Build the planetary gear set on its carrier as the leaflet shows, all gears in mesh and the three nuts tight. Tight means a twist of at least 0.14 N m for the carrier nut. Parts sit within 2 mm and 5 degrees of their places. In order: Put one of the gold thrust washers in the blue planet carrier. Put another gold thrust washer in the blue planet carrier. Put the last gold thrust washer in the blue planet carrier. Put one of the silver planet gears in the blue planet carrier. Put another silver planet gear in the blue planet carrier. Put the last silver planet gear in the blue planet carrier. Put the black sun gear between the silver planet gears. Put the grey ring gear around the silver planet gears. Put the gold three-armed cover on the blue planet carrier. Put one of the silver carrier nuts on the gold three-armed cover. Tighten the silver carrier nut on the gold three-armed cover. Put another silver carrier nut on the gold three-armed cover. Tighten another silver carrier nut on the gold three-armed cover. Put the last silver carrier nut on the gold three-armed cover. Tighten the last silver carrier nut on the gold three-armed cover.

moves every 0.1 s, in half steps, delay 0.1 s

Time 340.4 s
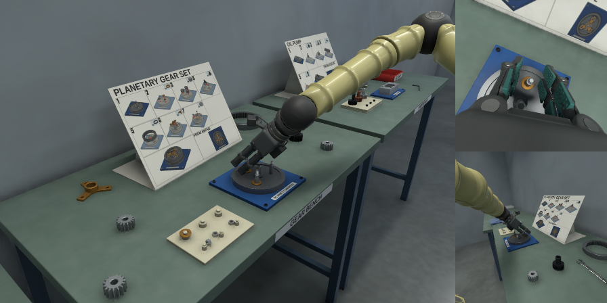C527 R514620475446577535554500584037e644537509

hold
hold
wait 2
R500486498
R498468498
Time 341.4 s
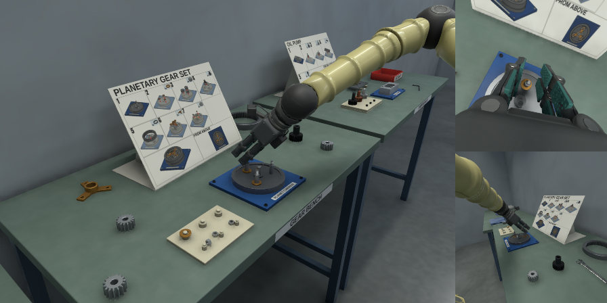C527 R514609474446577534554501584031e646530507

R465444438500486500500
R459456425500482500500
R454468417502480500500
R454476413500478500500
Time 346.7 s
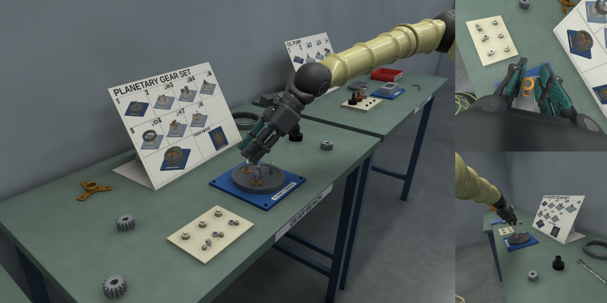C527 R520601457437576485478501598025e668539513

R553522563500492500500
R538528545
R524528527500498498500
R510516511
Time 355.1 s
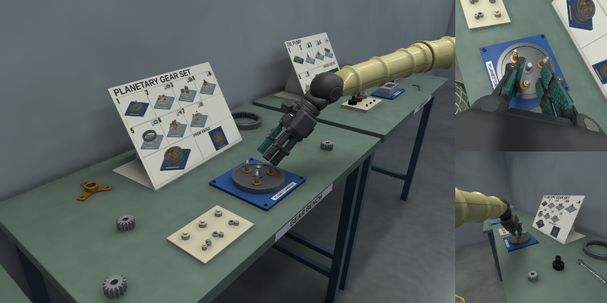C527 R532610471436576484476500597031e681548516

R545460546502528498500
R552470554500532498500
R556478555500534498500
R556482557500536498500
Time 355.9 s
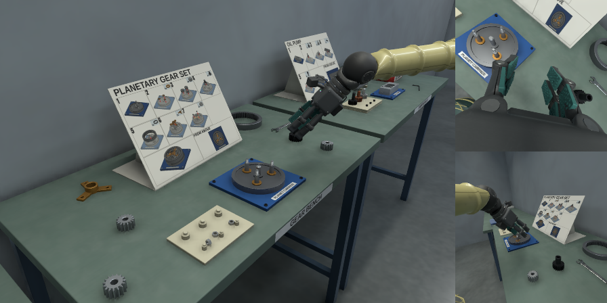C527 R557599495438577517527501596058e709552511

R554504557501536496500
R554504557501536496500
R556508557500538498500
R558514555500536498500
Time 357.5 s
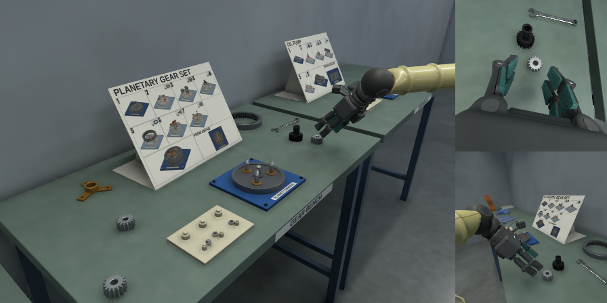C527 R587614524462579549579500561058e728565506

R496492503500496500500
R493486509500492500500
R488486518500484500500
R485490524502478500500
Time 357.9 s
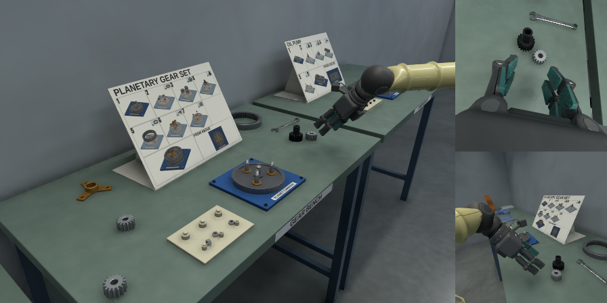C527 R585612526459579546575500566058e728565506

R482494531502474502500
R480498533500472502500
R482502531500474502500
R484506528500476502500
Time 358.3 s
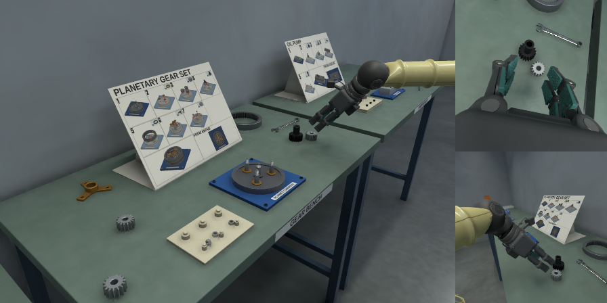C527 R581611533450578538560500580058e730566505

R489512520500482502500
R493514511500490502500
R497510505500494500500
R498502500
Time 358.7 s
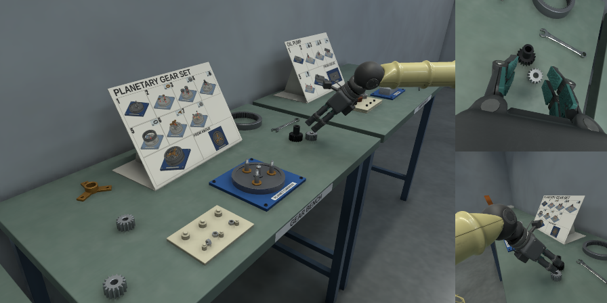C527 R579614537446578533552500585058e730567505

hold
hold
R498492502500496500500
R497486505500490500500
R493488509500482502500
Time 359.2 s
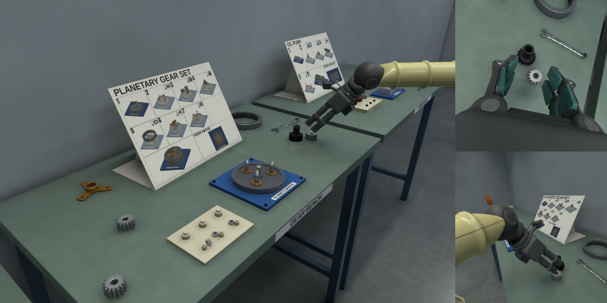C527 R579613537446578532551500586058e730567505

R491492511500476502500
R490496515500472500500
R490498515500468500500
R490500515500470502500
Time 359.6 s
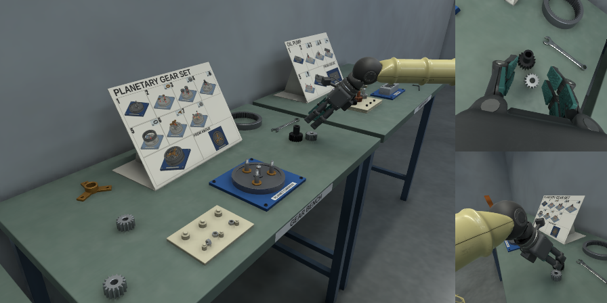C527 R578612540441578522536500593058e730567505

R492504513500474502500
R493508509500480500500
R495510507500486500500
R498506502
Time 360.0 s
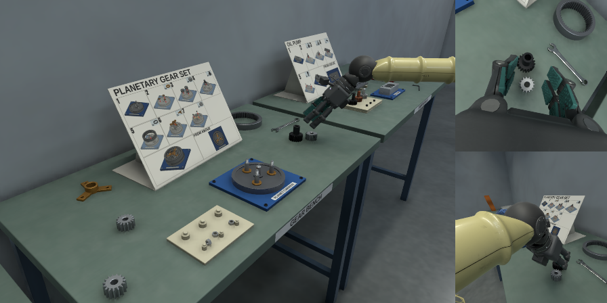C527 R576613543437577509515500599058e728566506

R500502498
hold
hold
R500510498
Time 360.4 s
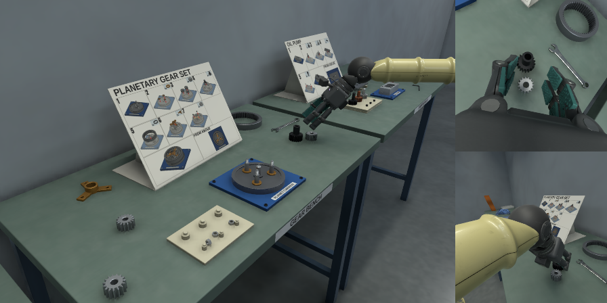C527 R576614544437577508514500599058e728566506

R500522498
R500532498
R500534498
R500530498
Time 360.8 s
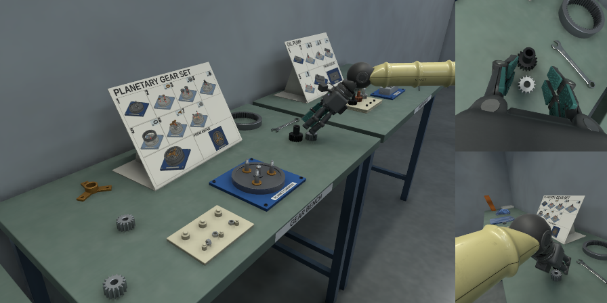C527 R576620544437577508514500599058e727567507

R500524498
R500514498
hold
hold
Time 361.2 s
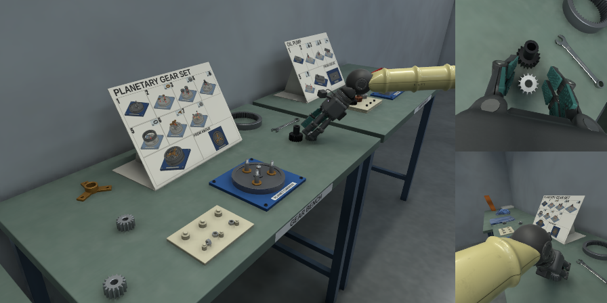C527 R576624543437577508514500599058e727567507

R500498500502500500460
R500498500502500500460
R500498498500500500460
R500498498500500500460
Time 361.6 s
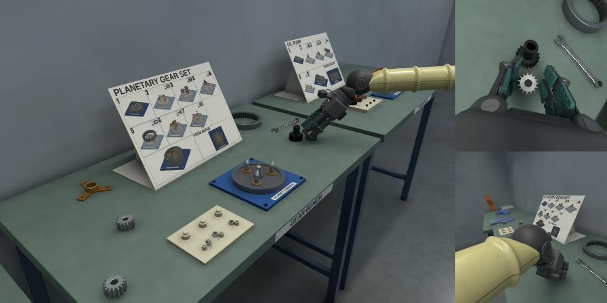C527 R576624544437577509514500599041e727568507

R500498498500500500490
R500498498500500500490
R500498498500500500490
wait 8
R500478498
R497456494
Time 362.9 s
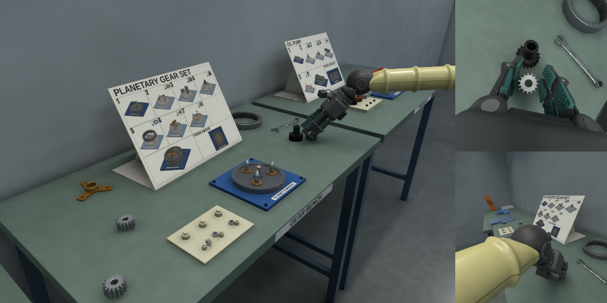C527 R576622544437577509514500599040e728567506

R487436480e498492500
R477428463e490486503
R464430444e479476507
R456440425500502500500e469472510
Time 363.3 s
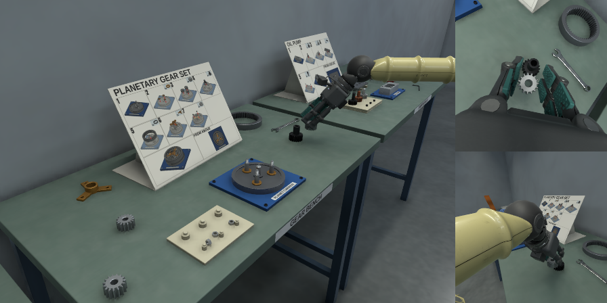C527 R571608536437577509514500599040e725564507

R450454416e463470511
R448466414
R448474412500500500500
R447478410
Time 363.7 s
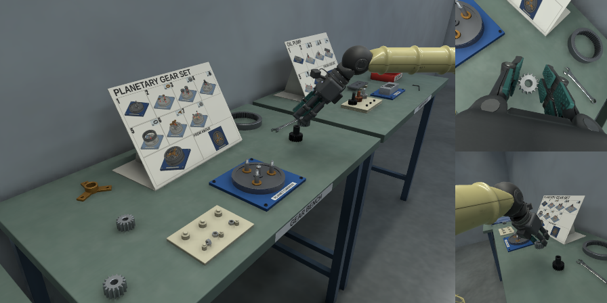C527 R560600518437577510515500599040e716556510

R445482407500502500500
R445486409
R445492409
R445496409
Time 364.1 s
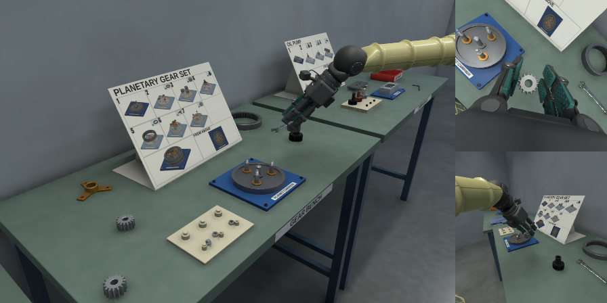C527 R548597498438577511516499599040e702546512

R447502408500502500500
R447506408e420466503
R450514414
R455520423
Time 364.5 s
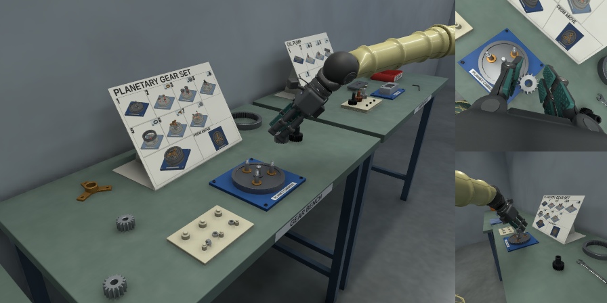C527 R537599481438578512517499598040e688539513

R468524444
R481526466
R494516487
R499504496
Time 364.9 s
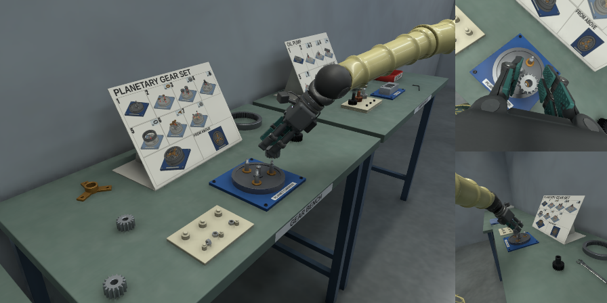C527 R531604470438578511517499598040e674536512

R500498498500502500500
hold
R500498500500500500500
hold
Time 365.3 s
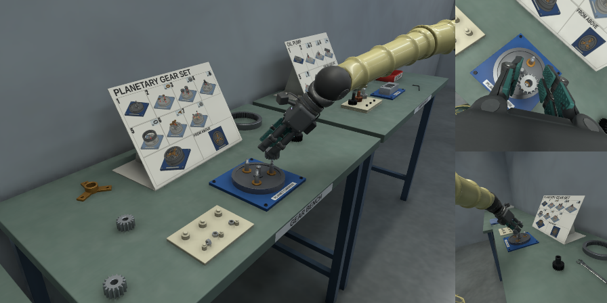C527 R531604470438577512518499598040e673536512

hold
hold
hold
R500510498
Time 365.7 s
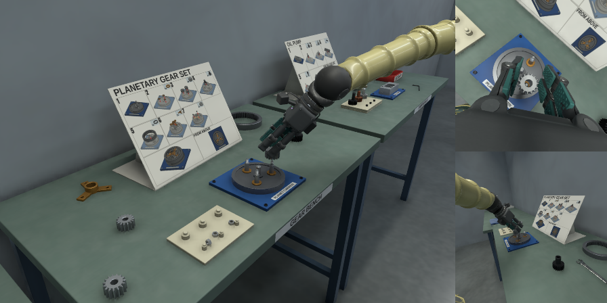C527 R531604470438577512518500598040e674536512

R500522500500500502500
R500530500
R502530500
R502530498
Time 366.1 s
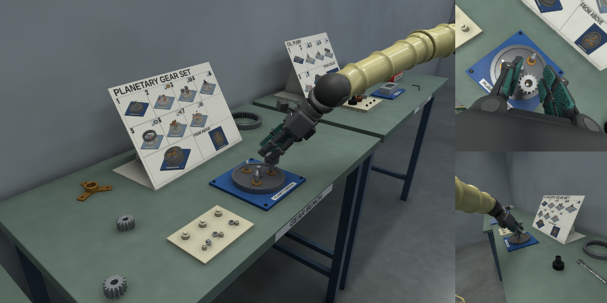C527 R531610470437577512518500598040e673539513

R502530498
R500530498
R500522498
R500508498
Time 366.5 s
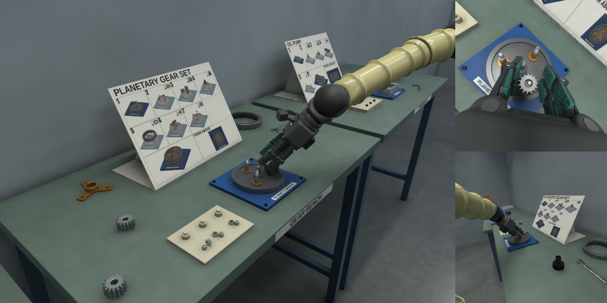C527 R531616470437577512518500598040e671541514

hold
hold
hold
R500500498500500500514
R500500498500500500506
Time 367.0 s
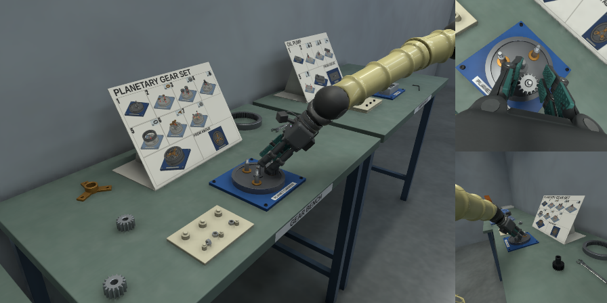C527 R531617470437577512518500598040e671541514

hold
R500500500
hold
hold
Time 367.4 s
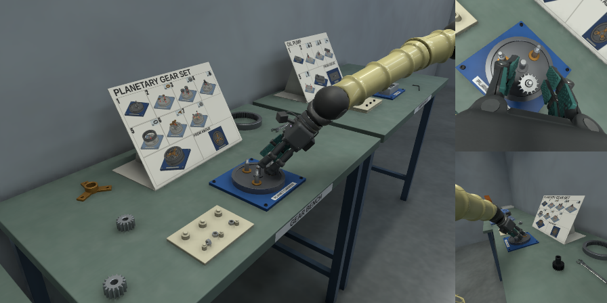C527 R531617470437577512518500598055e671541514

hold
hold
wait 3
R500482498
R498464498
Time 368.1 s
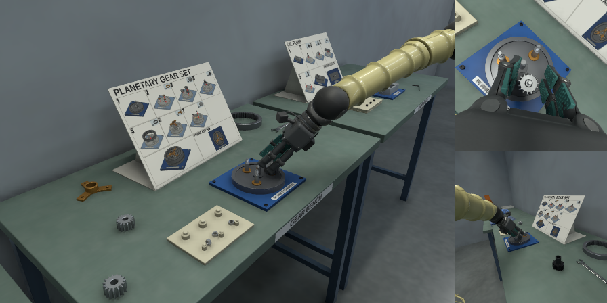C527 R531617470437577512518500598047e672541514

R491452493
R478452487e483478492
R454458474e452476490
R432466461500498500511
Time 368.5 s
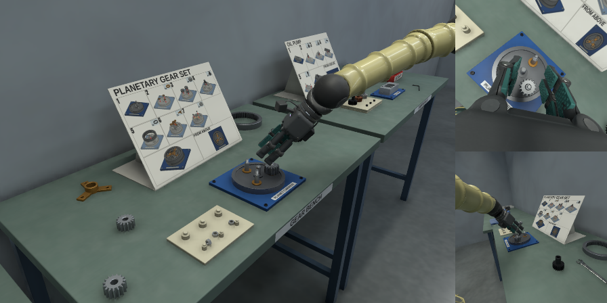C527 R528607468437577512518500598047e667536512

R417474451500498502500
R410480448
R408486446500498502500
R408490446500498502500
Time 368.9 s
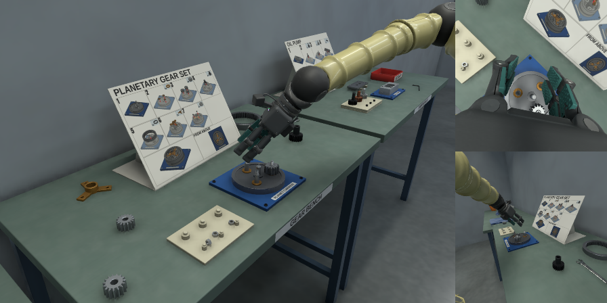C527 R509601458437577511517500599058e645529507

R410492446
R410494446501498504500e404498465
R408498446e406504464
R408504448
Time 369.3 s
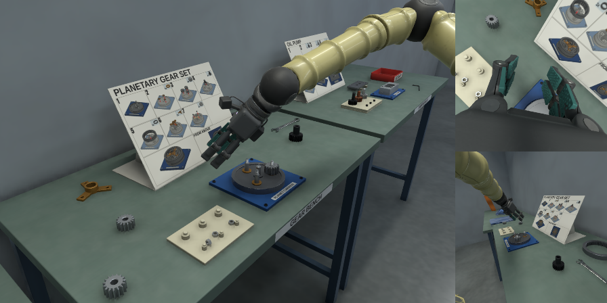C527 R491600448436576510516500599058e629527501

R408504446501498504500
R410508446
R410508448
R410512448500498502500
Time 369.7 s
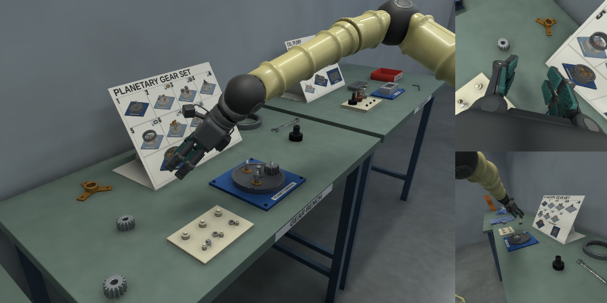C527 R468601435435575510514500599058e603528488

R410518448501498504500
R412522449
R419532453501498504500
R428538459
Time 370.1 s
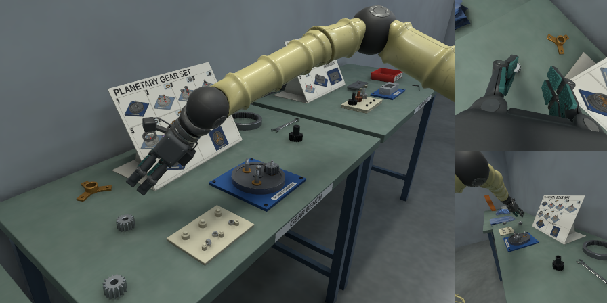C527 R449605424434575509513500599058e585534476

R452542472
R474536485
R489522495
hold
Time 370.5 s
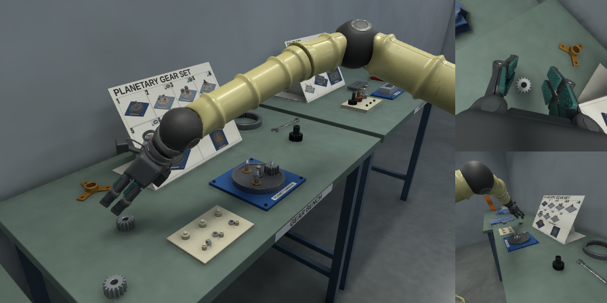C527 R439613418433574509513500599058e578539470

hold
R502500500
hold
hold
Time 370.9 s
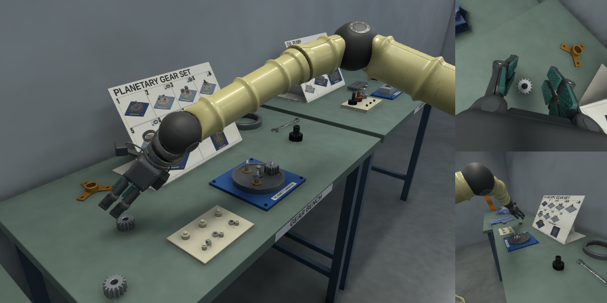C527 R439614418433574509513500599058e578539470

R500500502
R500502502
hold
hold
hold
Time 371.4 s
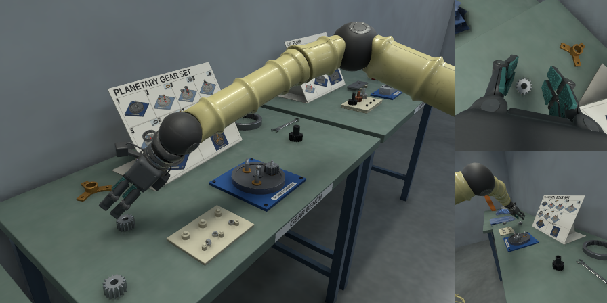C527 R439614419433574509513500599058e578539471

R501508496500498500500
R503520494500496500500
R503530495
R504534497
R502530498
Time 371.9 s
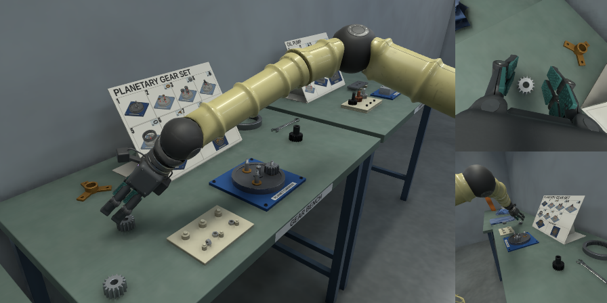C527 R440619418433574507511500599058e577542471

R500524498500498502500
R500514500
R500504500500500500500
hold
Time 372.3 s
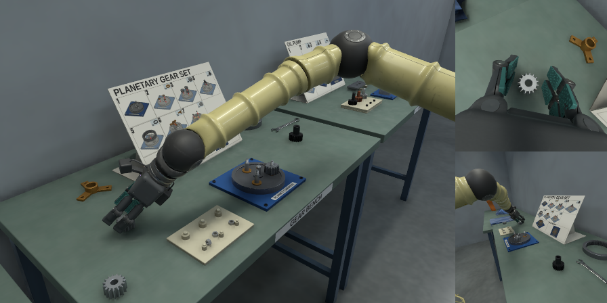C527 R440623418432573507510500599058e577544471

R502498498500500500460
R500500500500500500460
R500500502500500500460
R500500500500500500490
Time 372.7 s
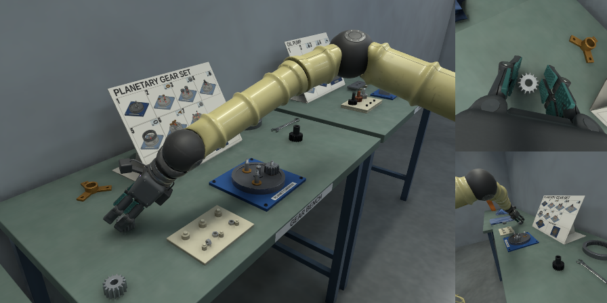C527 R440623418432573507510500599041e577544471

R500500500500500500490
R500500500500500500490
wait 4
R500482500e505498503
R502462502
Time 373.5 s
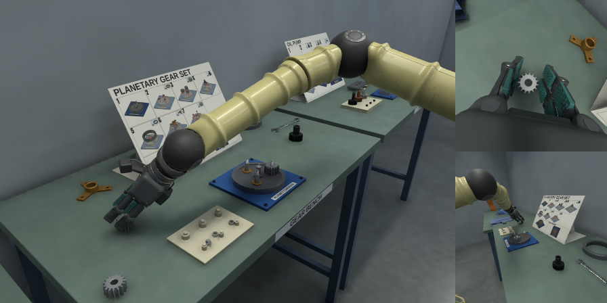C527 R440622418432573507510500599040e577544472

R516442512500502500500
R531428522500504500500
R549432536500506500500
R561444548500506500500
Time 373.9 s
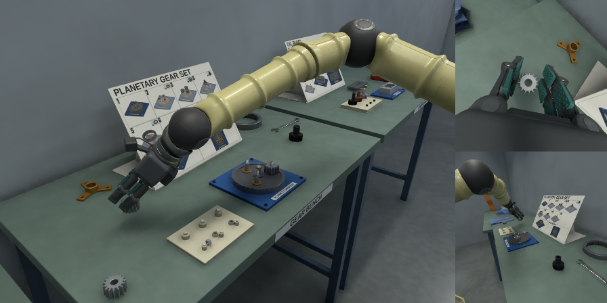C527 R446608423432573509513500599040e585536476

R570456555500506498500
R575464560500508498500
R577472560500510498500
R579478560500510498500
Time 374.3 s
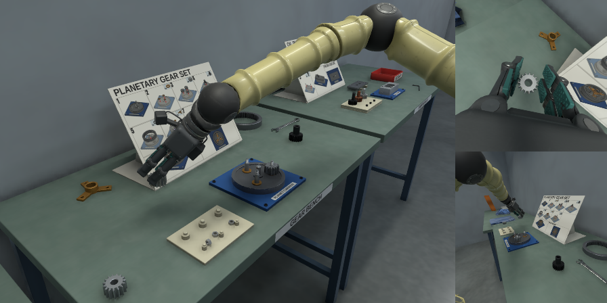C527 R462600435433573513519500598040e601528486

R579484562500508500500
R581488564500508500500
R581490564500510498500e581496544
R581494562500510498500
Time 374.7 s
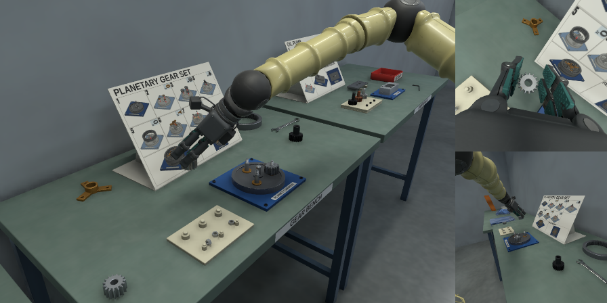C527 R480597449434573517526501597040e619526496

R579498562500508498500
R579502562500508498500
R581506562502510498500
R579510562502510498500
